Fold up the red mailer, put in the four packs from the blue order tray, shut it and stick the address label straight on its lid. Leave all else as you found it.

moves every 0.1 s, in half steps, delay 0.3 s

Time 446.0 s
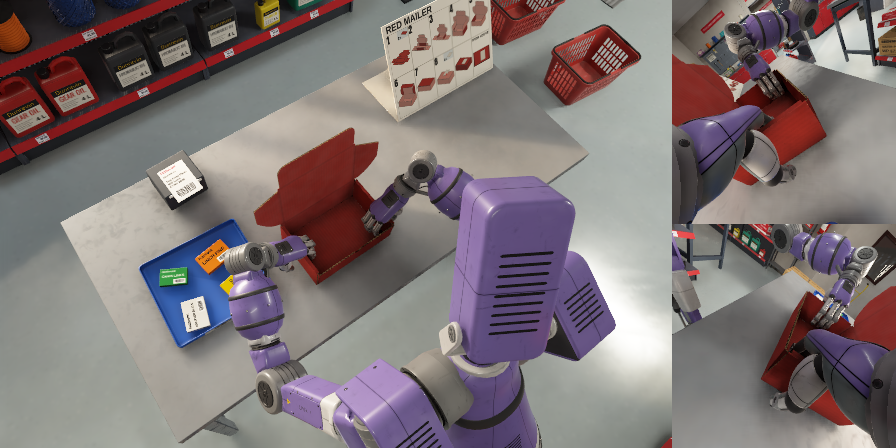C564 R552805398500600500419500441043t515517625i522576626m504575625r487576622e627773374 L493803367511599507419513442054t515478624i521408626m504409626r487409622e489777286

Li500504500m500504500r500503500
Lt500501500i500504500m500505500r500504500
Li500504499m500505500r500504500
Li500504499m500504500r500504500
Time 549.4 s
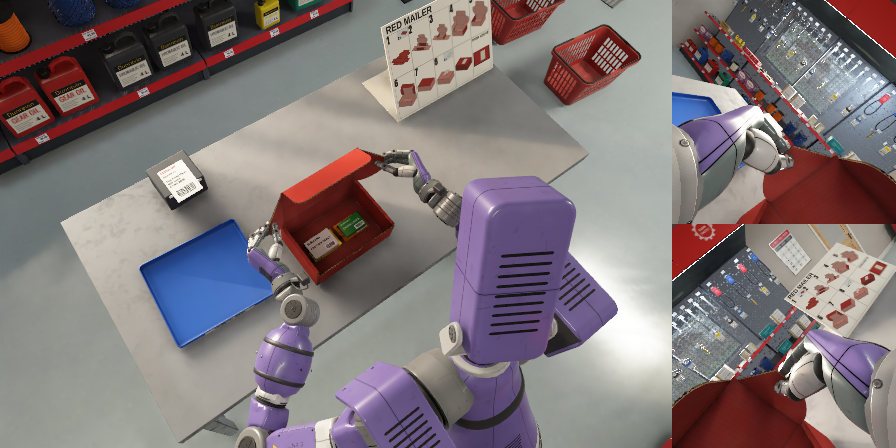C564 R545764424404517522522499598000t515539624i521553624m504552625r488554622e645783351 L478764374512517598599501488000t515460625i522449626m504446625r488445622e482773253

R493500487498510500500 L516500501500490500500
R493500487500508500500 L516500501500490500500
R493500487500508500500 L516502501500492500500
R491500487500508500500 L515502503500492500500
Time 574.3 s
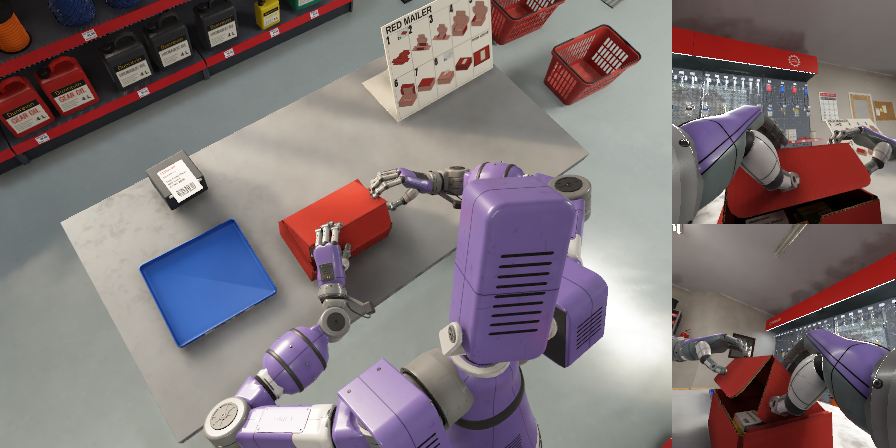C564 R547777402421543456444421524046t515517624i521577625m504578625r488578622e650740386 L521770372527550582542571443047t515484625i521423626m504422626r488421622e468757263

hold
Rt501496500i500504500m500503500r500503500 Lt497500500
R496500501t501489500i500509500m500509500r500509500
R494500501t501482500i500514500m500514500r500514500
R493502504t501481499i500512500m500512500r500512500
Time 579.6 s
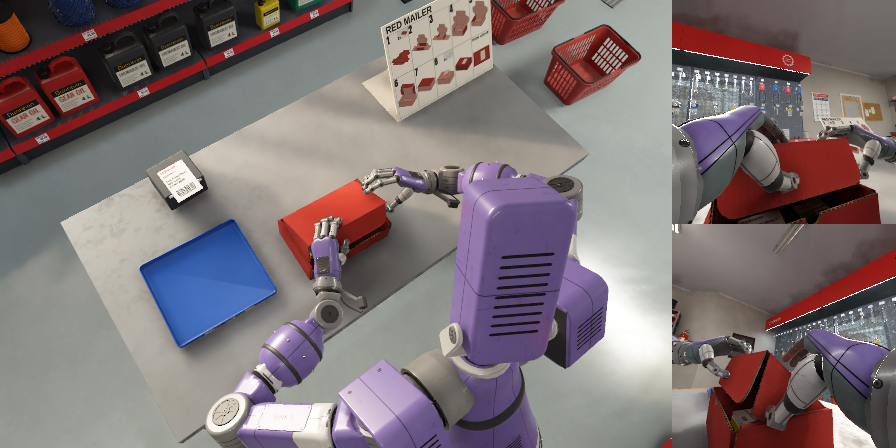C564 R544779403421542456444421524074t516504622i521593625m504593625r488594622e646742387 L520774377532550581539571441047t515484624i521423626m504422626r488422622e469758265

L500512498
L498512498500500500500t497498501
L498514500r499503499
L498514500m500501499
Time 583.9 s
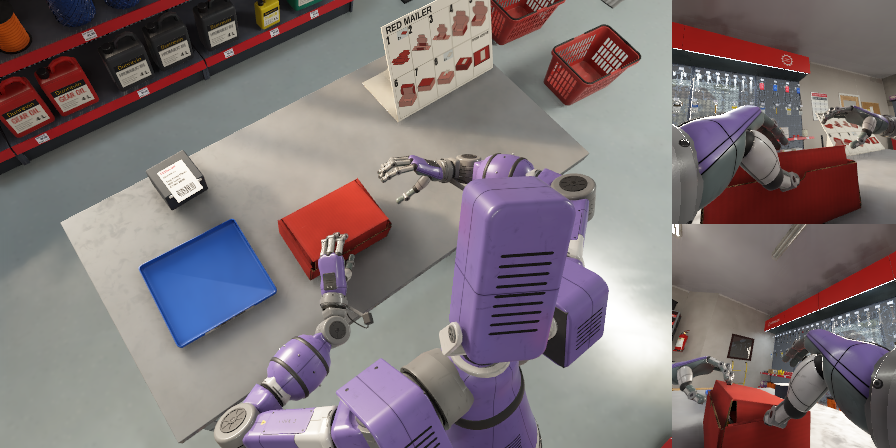C564 R555774410421543456444421524078t514500624i521593625m504593625r488594622e651738386 L525784371532549581538571441047t515484625i521423626m504422626r488423621e472763261

L500508500e499498504
L500512500
L500512500
L500514500
L500512500
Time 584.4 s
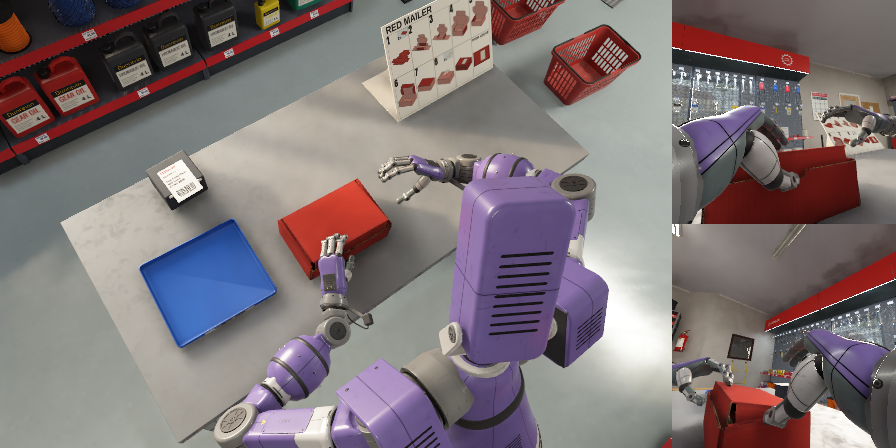C564 R554774410421543456444421524078t515500624i521593625m504593625r488594622e651738386 L525785370532549581538571441047t515484625i521423626m504422626r487422622e472763261

L500510500
L500512500
L500514502
L500514502r500501499
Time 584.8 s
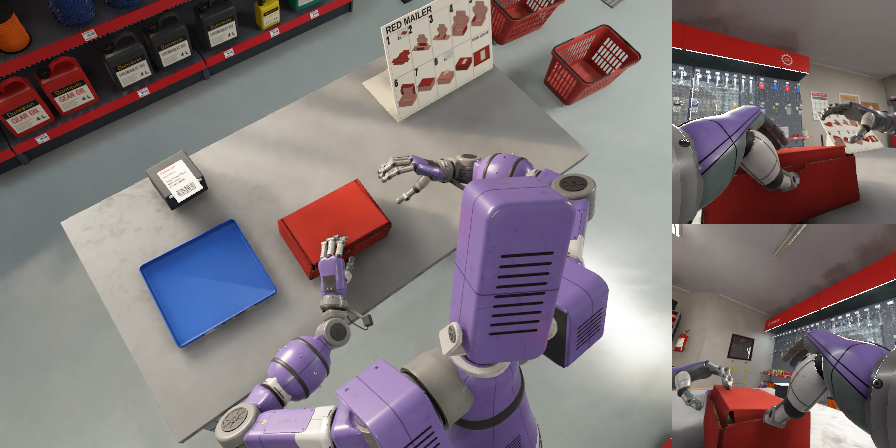C564 R554774410421543456444421524078t515500624i521593625m504593625r488594622e651738386 L525787370532549581538571441047t515484625i521423626m504422626r487422622e473764261

L500512500
L500512502
L500512502498500500500r500501500
L500510502
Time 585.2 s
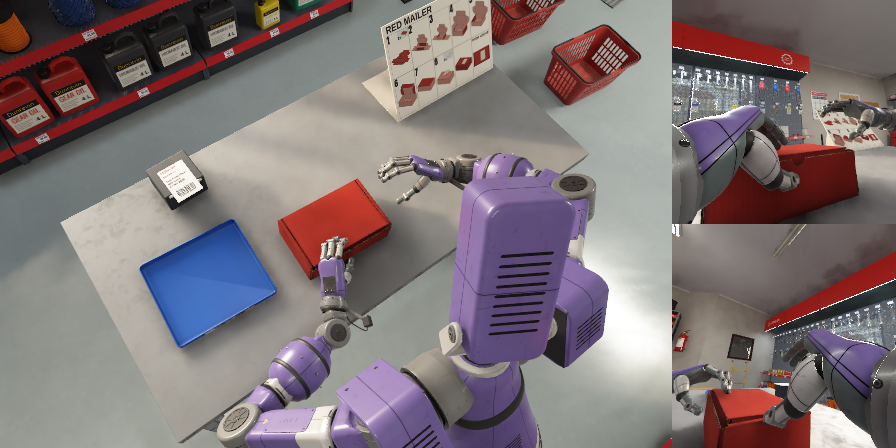C564 R554774410421543456444421524078t515500624i521593625m504593625r488594622e651738386 L525789370532549581538571441047t515484625i521423626m504422626r487422621e474765261

L500510500
L500510500
L500512500
L500510502r499503501
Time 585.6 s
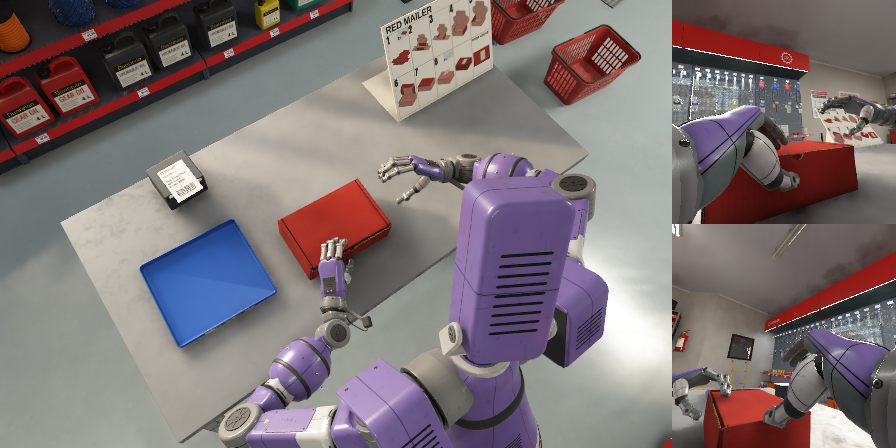C564 R554774410421543456444421524078t515500624i521593625m504593625r488594622e651738386 L525791370532550581538571441047t515484625i521423626m504422626r488421621e474766261

Lr499505501
hold
Lr499507500
hold
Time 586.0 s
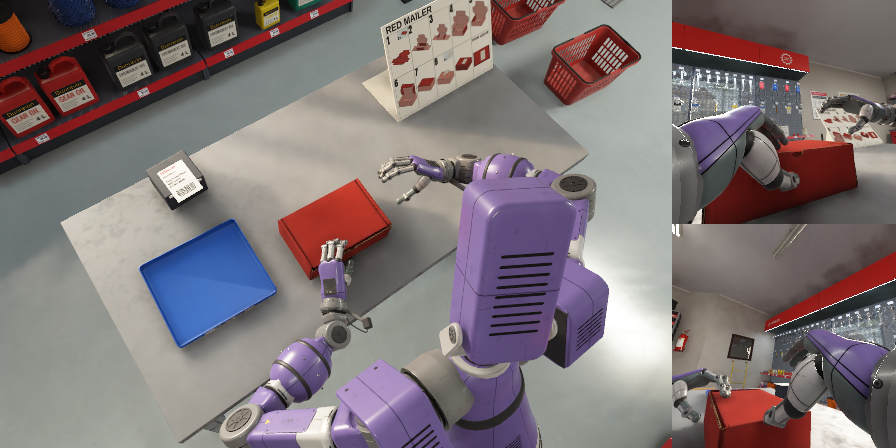C564 R554774410421543456444421524078t515500624i521593625m504593625r488594622e651738386 L525792370531550581538572442047t515484625i521423626m504422626r488418622e475766261

Lr498508500
hold
Lr498509499
hold
Lr499510499
hold
Lr499510499
hold
Lr499511499
hold
Lr499512499
hold
hold
Lr499512498
hold
Lr499513498
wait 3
Lr499513498
hold
hold
Lr500514498
hold
L500508500
L500500498
L502490498
L501474496
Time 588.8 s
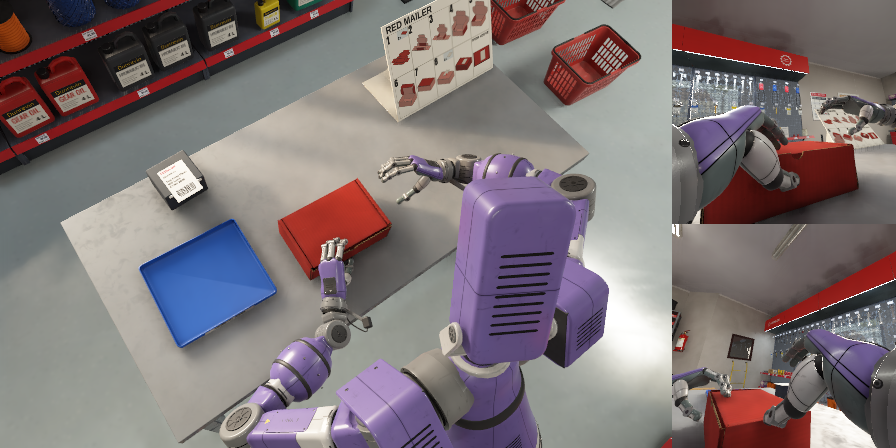C564 R554774410421543456444421524078t515500624i521593625m504593625r488594622e651738386 L525792371531549581537572442047t515484625i521423626m504422626r487421622e475766261

R500500500 L500464492498498500500r500509498
L496458491501494506500r500497500
L491462487502492508500r500490502
L487466486502492510500r500489502
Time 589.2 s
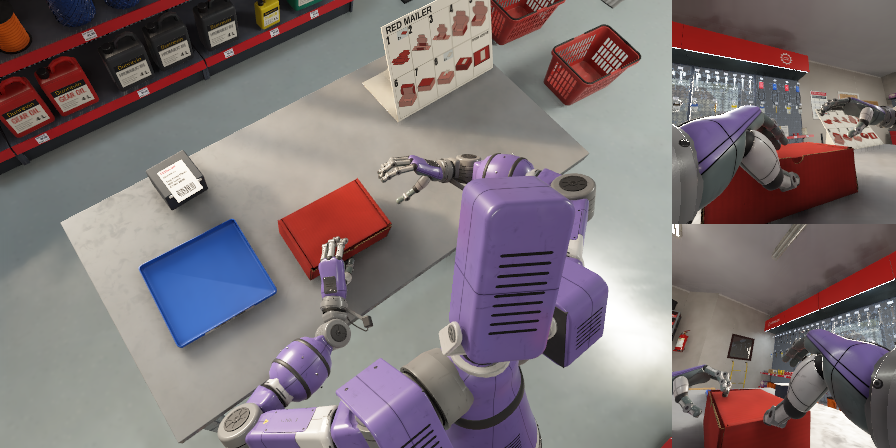C564 R554775410421543456444421524078t515500624i521593625m504593625r488594622e651738386 L525789370532550580538571441047t515484625i521423626m504422626r487432620e474765261

L485470485502492510500
L485476487504494507500
L488484492
hold
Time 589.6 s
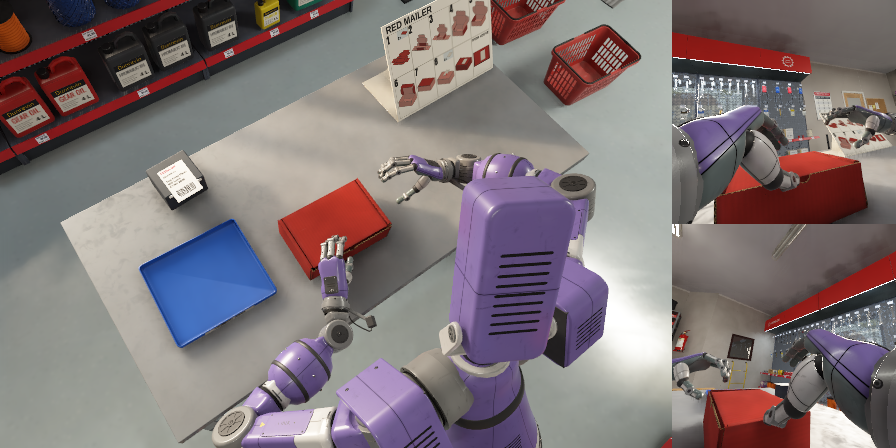C564 R554774410421543456444421524078t515500624i521593625m504593625r488594622e651738386 L523781368525551582537574443047t515484625i521423626m504422626r487425622e472762259

hold
hold
hold
hold
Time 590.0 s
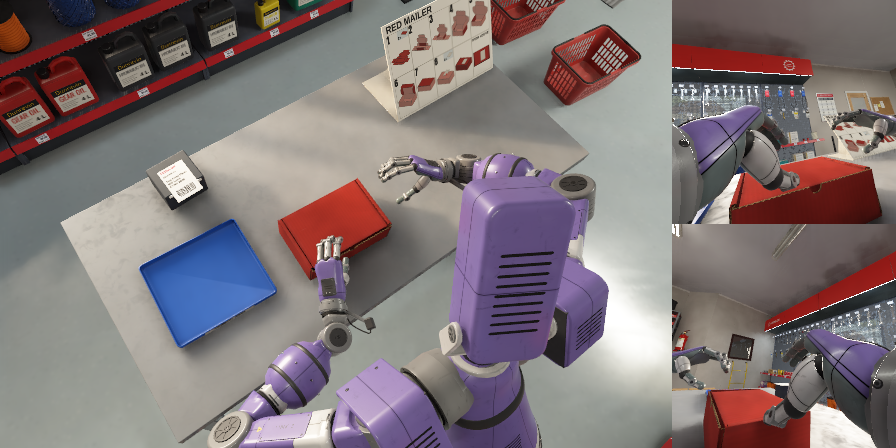C564 R554774410421543456444421524078t515500624i521593625m504593625r488594622e651738386 L521777366521551584536576445047t515484625i521423626m504422626r487422622e470760257

L500502498
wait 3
L485494499499496504500t500495500i500505500m500505500r500505500
L469486498499490506500t500494499i500503499m500502499
L448478496500484508500t500497500i500502500m500502500r500502500
L436474494498482513500t500497500i500502500m500502500r500501500e483466485
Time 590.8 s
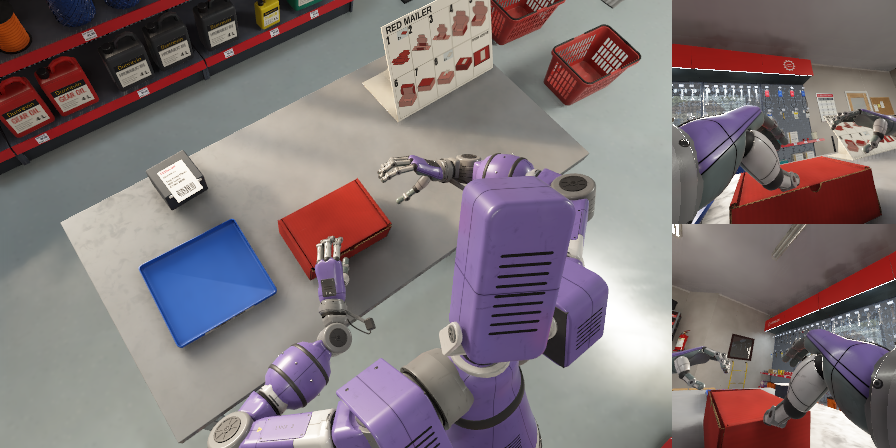C564 R554774410421543456444421524078t515500624i521593625m504593625r488594622e651738386 L521778365521551584536576445047t515484625i521423626m504422626r487422622e470760257

L428476496499480515500t500492499i500505500m500503500
L427482500499480515500t500498500i500501500m500501500
L423486503498478513500t500502500
L420490508498480513500
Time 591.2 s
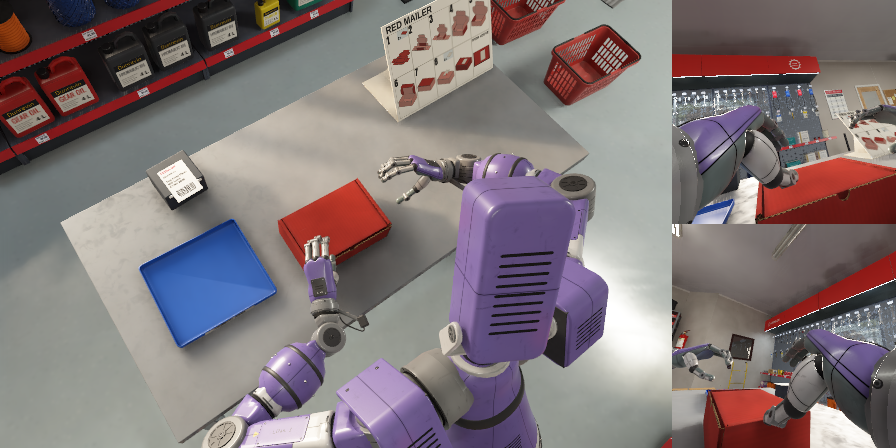C564 R554775410421543456444421524078t515500624i521593625m504593625r488594622e651738386 L511773365509552585536578448039t515479625i521426625m504426626r487426622e468755254

L420494510498480513500
L425496513500482512500
L425496515500482512500m500501500
L426496519498482513500
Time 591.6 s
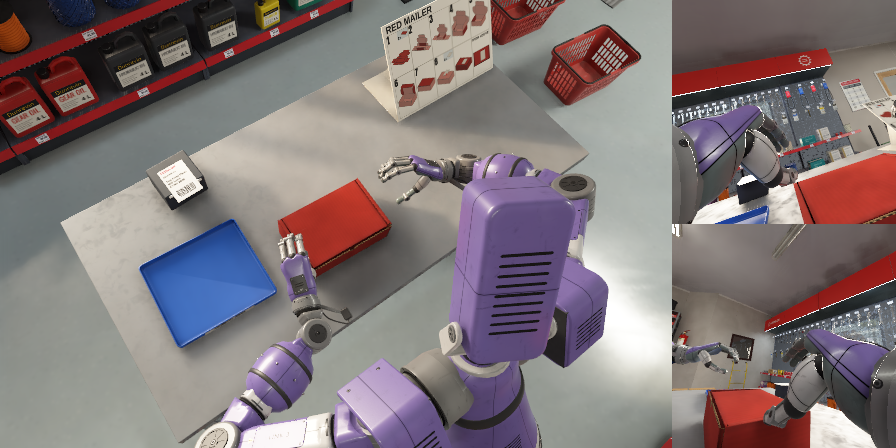C564 R554775410421543456444421524078t515500624i521593625m504593625r488594622e651738386 L494770365492553584536580452036t515478624i521428625m504427625r487427622e466750251

L425496523498480513500
L426498527498482513500
L427500531498482513500e498498529
L433500532500484510500
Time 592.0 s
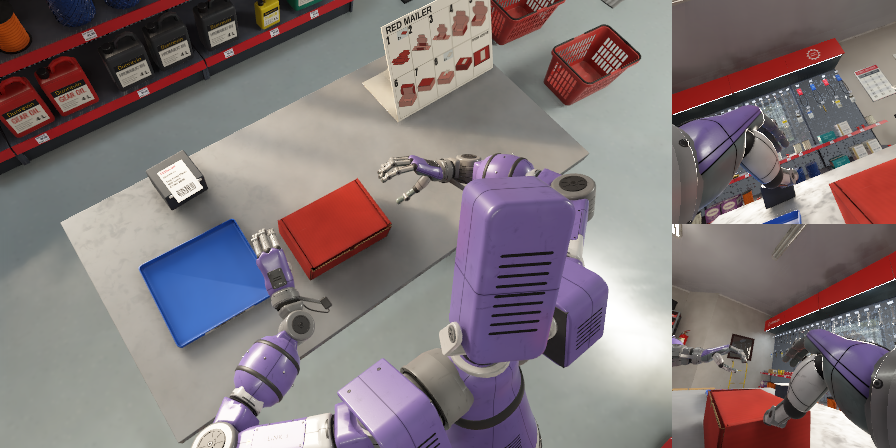C564 R554775410421543456444421524078t515500624i521593625m504593625r488594622e651738386 L477769368476552582534583457036t515479624i521427625m504428625r487427622e465748252

L436502535500486508500
L436506539500488508500
L435504544500488508500
L436506545499490506500
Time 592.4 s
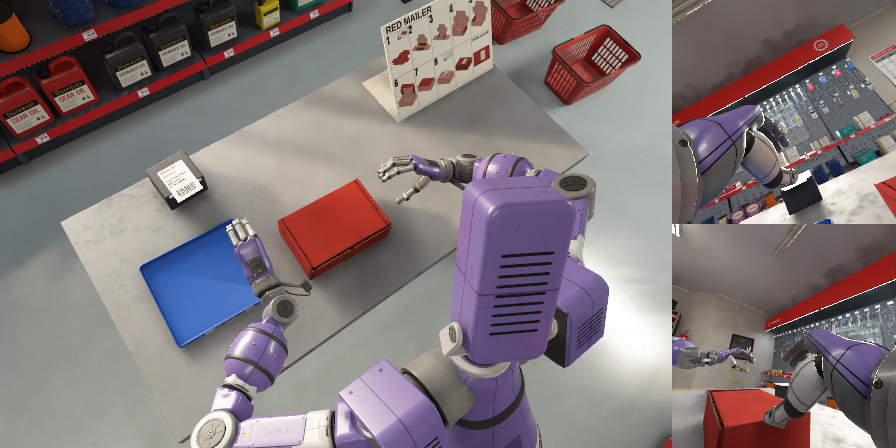C564 R554774410421543456444421524078t515500624i521593625m504593625r488594622e651738386 L461769374462550578532586460036t515479624i521427625m504428625r487427622e465748257

L438508547499490506500
L438508549499490506500e507504556
L443508552499490506500
L445508554499492506500
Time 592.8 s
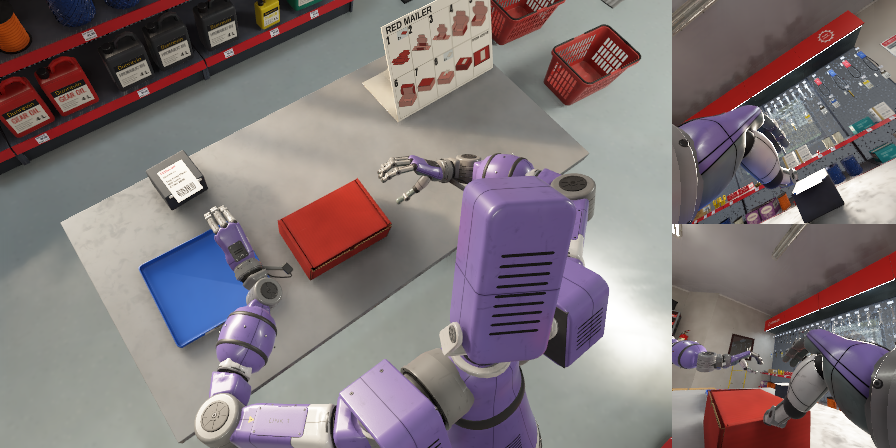C564 R554775410421543456444421524078t515500624i521593625m504593625r488594622e651738386 L447770383453549574531587462036t515479624i521427625m504428625r487427622e465750266

L460508545499494504500
L472506532501494504500
L485504517500496502500
hold
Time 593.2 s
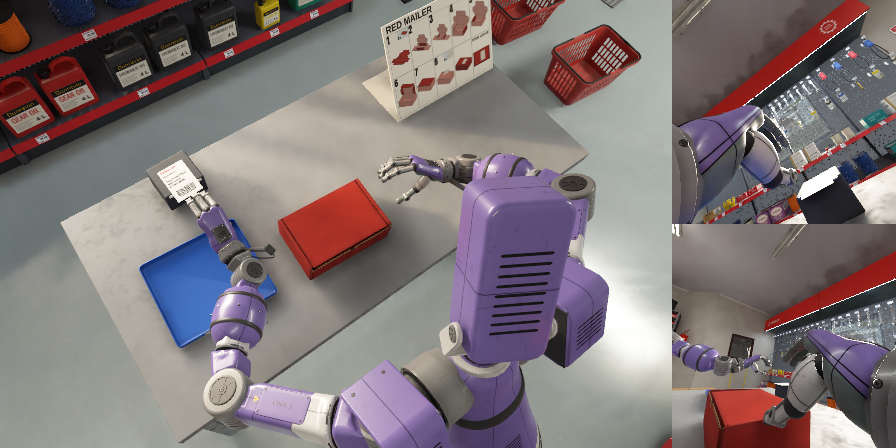C564 R554775410421543456444421524078t515500624i521593625m504593625r488594622e651738386 L434772393446547570529588464036t515479624i521427625m504428625r487427622e467752278

hold
hold
R500498500 L500504500
R500496500e505500503 L500514502e505530497
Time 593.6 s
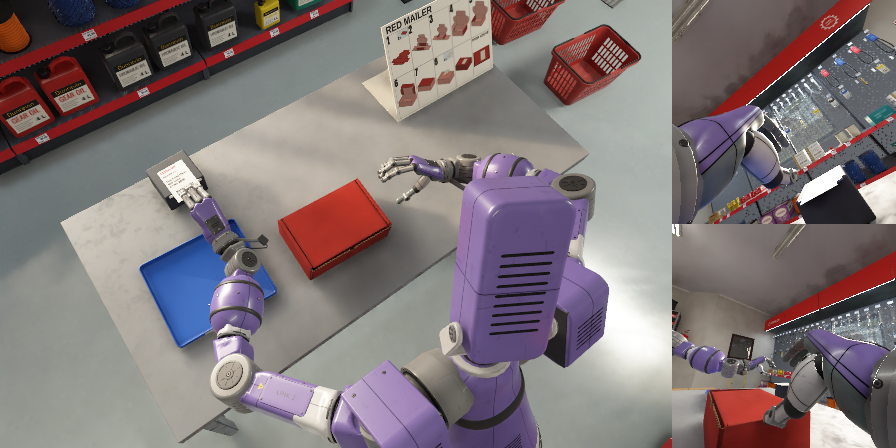C564 R554775410421543456444421524078t515500624i521593625m504593625r488594622e651738386 L430773398443546569529589465036t515479624i521427625m504428625r487427622e469753284

Re509506502 L502526502e511558492
Re515514501 L502536500498500498500e510572490
Re516518501 L500530498e508570490
Re516522501 L500534498e507572493
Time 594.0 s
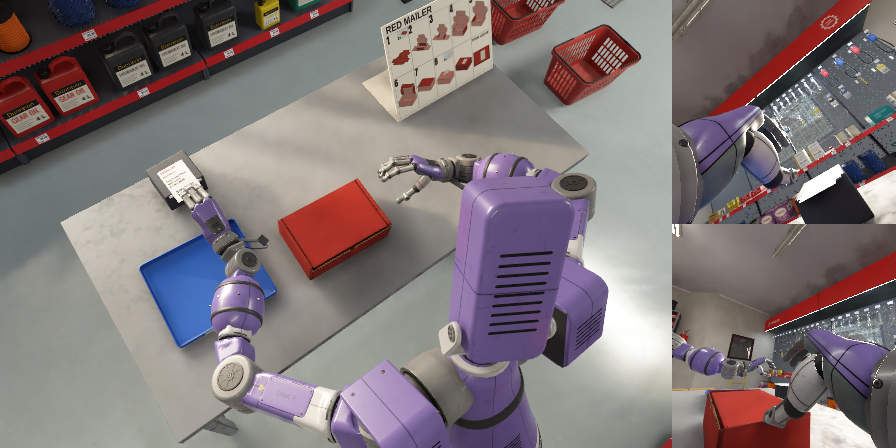C564 R554774410421543456444421524078t515500624i521593625m504593625r488594622e652738386 L430775398444546569529589464036t515479624i521427625m504428625r487427622e470755284

Re516524501 L500536500e507572495
Re516524499 L500534500e508570498
R500498500e512524500 L500528500e508562498
Re510522498 L500526500502500502500e508554500
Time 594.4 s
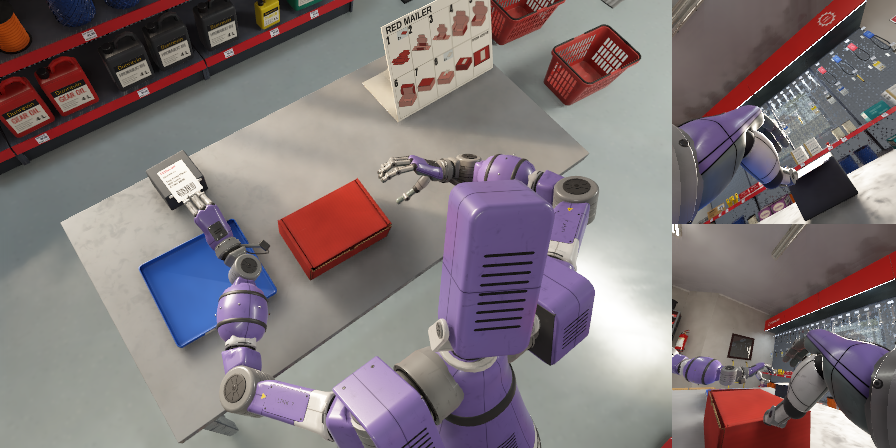C564 R554774410421543456444421524078t515500624i521593625m504593625r488594622e655742386 L430783398444547568530588463036t515479624i521427625m504428625r487427622e472770282

R500502502e508518498 L500522502e508546500
L500514500e511536502
R500502500
L500500500e509512502
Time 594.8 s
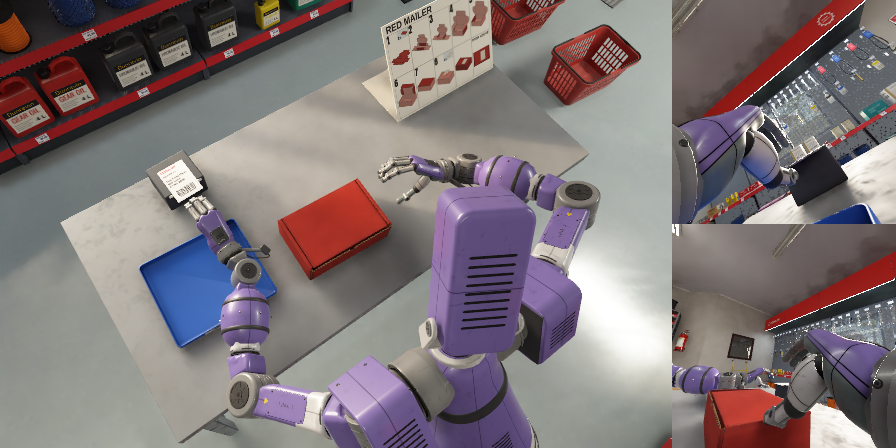C564 R554774410421543456444421524078t515500624i521593625m504593625r488594622e658747386 L430789398444546568529589464036t515479624i521427625m504428625r487427622e474783281

hold
hold
hold
L500500500
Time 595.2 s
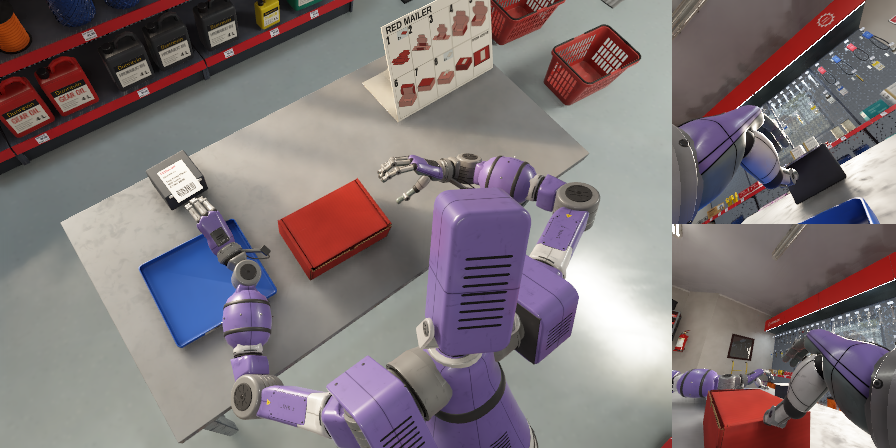C564 R554775410421543456444421524078t515500624i521593625m504593625r488594622e658748386 L430790398444546569529589464036t515479624i521427625m504428625r487427622e475788282

L496500503t500499500i500501500r500504500
L494500509t500494499i500503499m500502499
L491502516t500498500i500502500m500503500r500502500
R500500500 L486504521t500497500m500501500r500501500
L480502524502500500500t500493499i500504500m500502500
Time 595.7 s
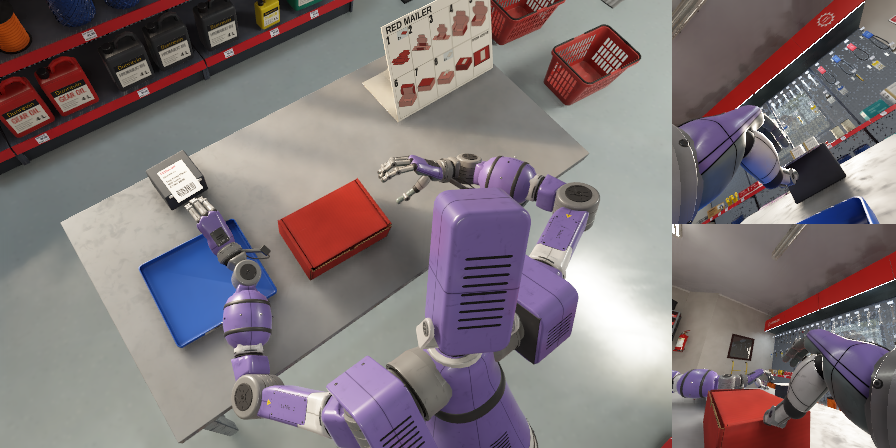C564 R554775410421543456444421524078t515500624i521593625m504593625r488594622e658748386 L430790398444546569529589464036t515479624i521427625m504428625r487428622e476789282

L478500525t500499500i500501500m500501500
L480504524t500502500i500501500
L478502525
L480504524
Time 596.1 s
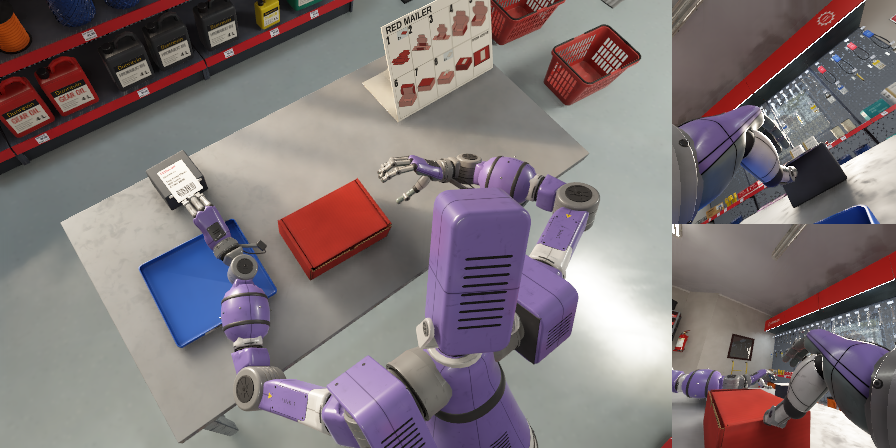C564 R554775410421543456444421524078t515500624i521593625m504593625r488594622e658748386 L427790402444546569529589465028t515474624i521430625m504430625r487431622e476788287

L479502527
L482502524
L485500519
L492500510
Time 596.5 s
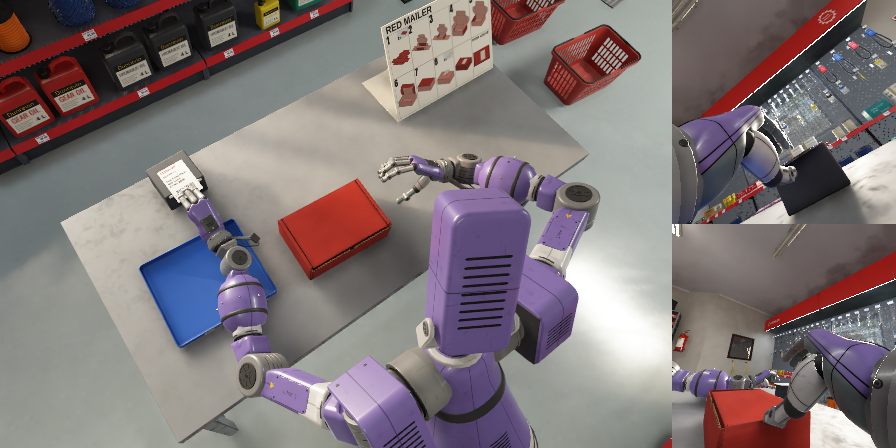C564 R554774410421543456444421524078t515500624i521593625m504593625r488594622e658748386 L422791407444545569529589465029t515475624i521431625m504431625r487431622e477786294

L497500505
hold
hold
hold
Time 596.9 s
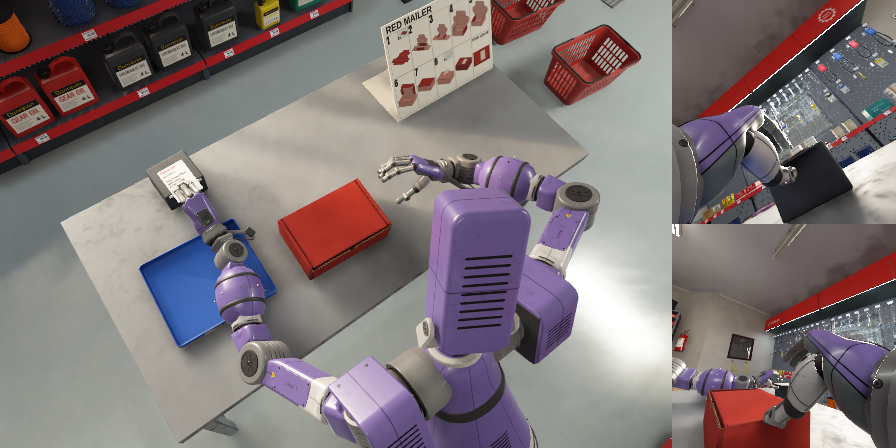C564 R554775410421543456444421524078t515500624i521593625m504593625r488594622e658748386 L419791411444546569529589465029t515475624i521431625m504431625r487431622e478783300

Lt500496500i500505500m500505500r500506500
hold
Lt500496500i500505500m500505500r500506500
Lt500496500i500505500m500505500r500506500
Li500505500m500505500r500506500
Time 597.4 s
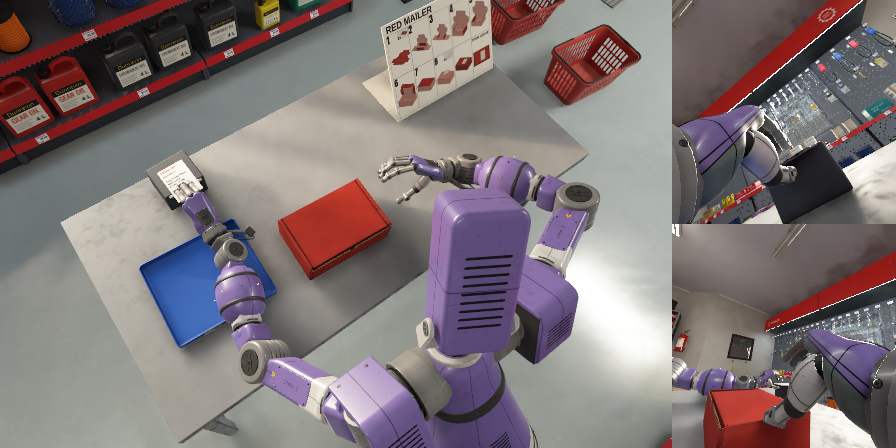C564 R554775410421543456444421524078t515500624i521593625m504593625r488594622e658748386 L419791412444545569529589465025t515474624i521434625m504434625r487434622e478783300

Lt500497500i500505500m500505500r500506500
Lt500496500i500505500m500505500r500506500
Li500505500m500505500r500506500
Lt500496500i500505500m500505500
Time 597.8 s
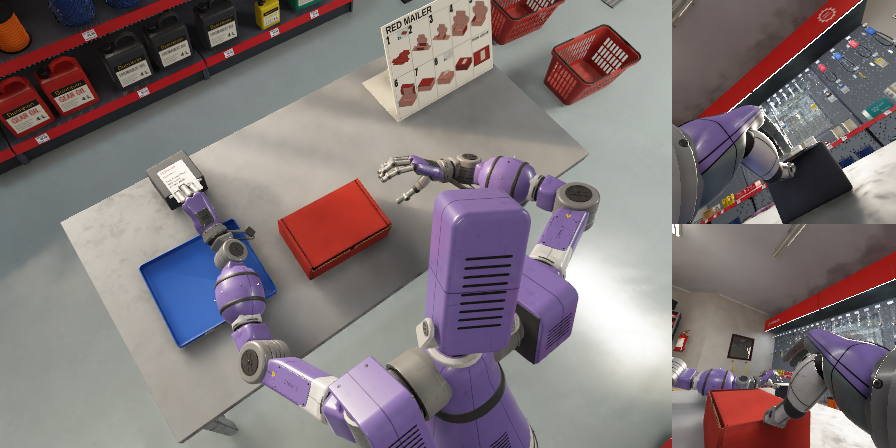C564 R554775410421543456444421524078t515500624i521593625m504593625r488594622e658748386 L419791411444546569529589465014t515469624i521440625m504440625r487442622e478783300

Lt500496500i500506500m500505500
Lt500496500m500504500
hold
Lt500496499i500503499m500501499r500505500
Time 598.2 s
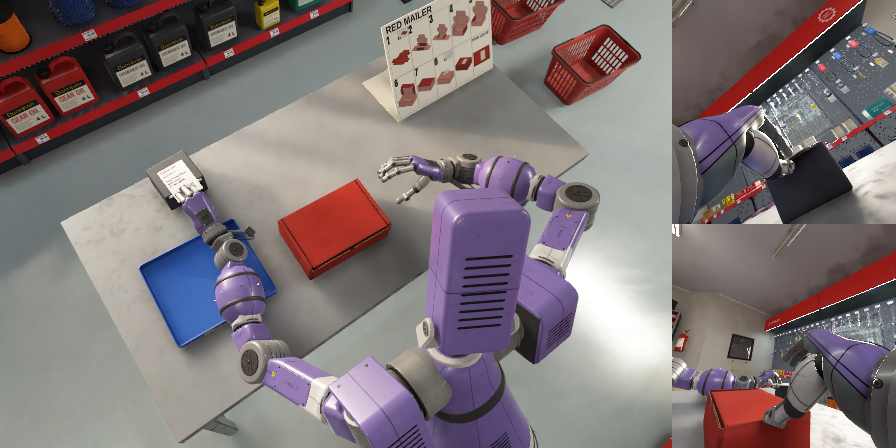C564 R554775410421543456444421524078t515500624i521593625m504593625r488594622e658748386 L419791411444546569529589465004t515465624i521446626m504446626r487448622e478783300

Lt501491497i500505498m500502498
Lt501490496i500506497
Lt501489497i499507498m500504499r501504498
Lm500503499
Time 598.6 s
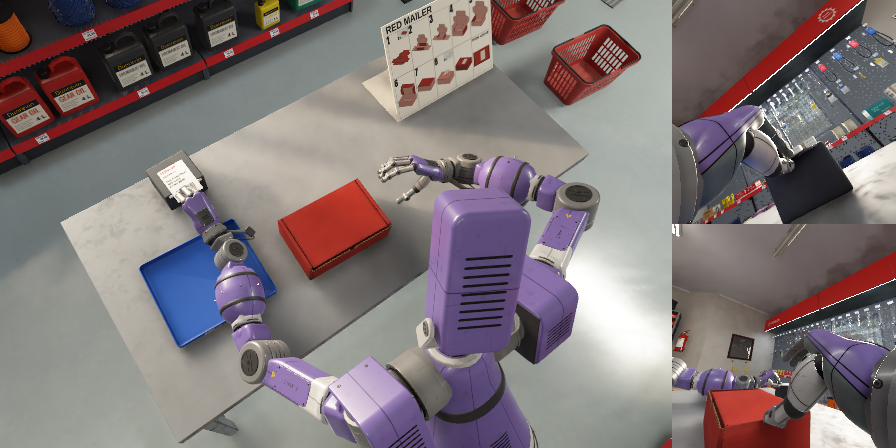C564 R554775410421543456444421524078t515500624i521593625m504593625r488594622e658748386 L419791411444545569529589465001t515464625i521448626m504448626r487450622e478783300

L500500500500502500500
L500498498
L500496498
L502494498
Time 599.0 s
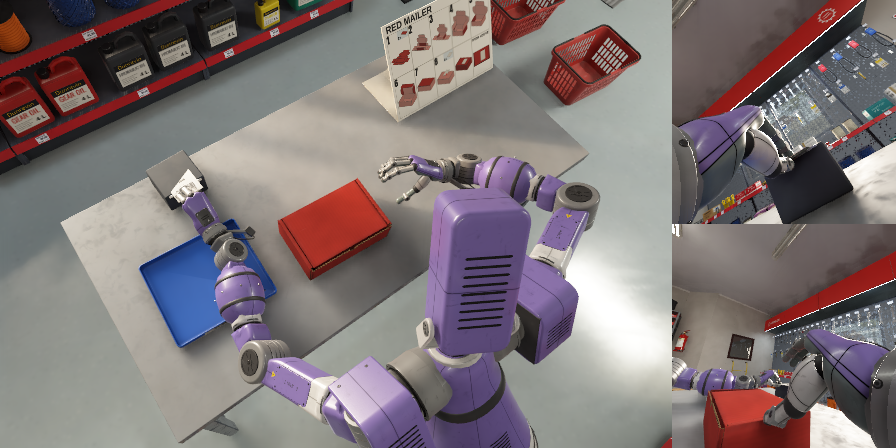C564 R554774410421543456444421524078t515500624i521593625m504593625r488594622e658748386 L419790411444545569529589465000t516463624i521449626m504449625r487451622e478783300

L502494498
L502494498
L502494498
L502494498
